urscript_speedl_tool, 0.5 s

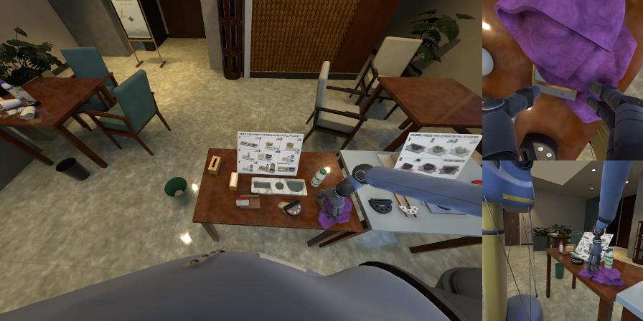R 501 950 360, 0 100 2, 29 2 -96, 87, tips 0 -53 176, 15 56 178, -15 57 178. Base. Camera 1742, 0 80 60, 100 1 0

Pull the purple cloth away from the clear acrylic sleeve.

speedl(in_tool([0.000, -0.003, -0.040, 0.00, 0.00, 0.00]), a=5)
rq_move(110)
set_thumb([0.000, 0.000, 0.000])
set_index([0.000, 0.000, 0.000])
set_middle([0.000, 0.000, 0.000])
set_base([0.000, 0.000, 0.000])
